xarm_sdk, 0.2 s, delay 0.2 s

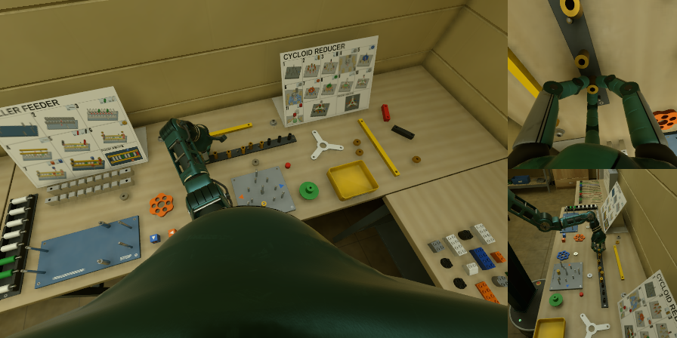R 579 155 38, 0 0 -100, -81 58 0, 14, tips 0 -15 153, 13 7 154, -15 9 153. Base. Camera 95 -5 792, 48 -4 -88, -8 -100 0
arm.set_servo_cartesian([578.7, 155.3, 38.3, -180.0, 0.3, -125.6])
arm.set_gripper_position(82)
arm.move_thumb(0.0, -14.7, 153.0)
arm.move_index(12.7, 7.3, 153.7)
arm.move_middle(-14.8, 8.5, 153.1)
base.move(0.0, 0.0, 0.0)

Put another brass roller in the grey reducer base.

arm.set_servo_cartesian([578.1, 155.0, 56.7, -180.0, 0.3, -125.6])
arm.set_gripper_position(0)
arm.move_thumb(0.0, -3.0, 146.9)
arm.move_index(-3.3, -1.6, 143.7)
arm.move_middle(0.4, 0.4, 144.3)
